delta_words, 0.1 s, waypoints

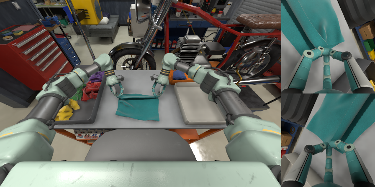R 117 530 391, -25 81 -53, -1 55 84, 4, tips 0 -6 146, 11 6 145, -8 8 146. L -155 531 388, 26 81 -53, 0 -55 -84, 0, tips 0 4 146, 7 1 141, -6 -9 144. Base. Head 0 52. Camera 1487, 0 79 61, 100 0 0

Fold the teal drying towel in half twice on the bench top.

R right 1 up 32 near 11 tipnear 1 open 12t500521486i476487482m525482480 L left 2 up 32 near 8 tipnear 1 open 13t500481487i482506488m521518483 B500500500 E500500
